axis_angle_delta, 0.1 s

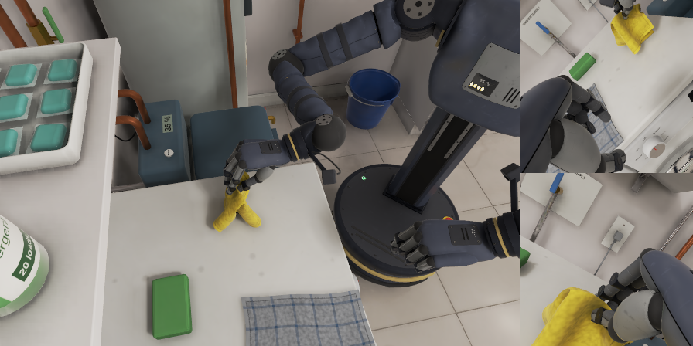R 611 -360 956, 48 -33 -81, 55 -61 57, 2, tips 16 37 124, 22 56 127, 4 51 127, -12 47 121, -27 49 109. L 551 -8 978, 10 -18 -98, -46 86 -21, 22, tips 15 -21 124, 15 -73 126, 6 -43 74, -10 -40 66, -22 -40 59. Camera 892 -103 1568, -46 -32 -83, -57 82 0

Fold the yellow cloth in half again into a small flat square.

right position: 2.3 -1.8 0.4; rotation: -0.52 -0.85 -0.06 8.1; gripper: 0.0; thumb: 0.5 4.3 -2.6; index: -0.4 -3.1 -1.6; middle: 0.2 -1.6 -1.0; ring: 0.0 0.0 0.0; little: 0.0 0.0 0.0
left position: 0.0 0.0 0.0; gripper: 2.2; thumb: 0.0 0.0 0.0; index: 0.0 0.0 0.0; middle: 0.0 0.0 0.0; little: 0.0 0.0 -0.1
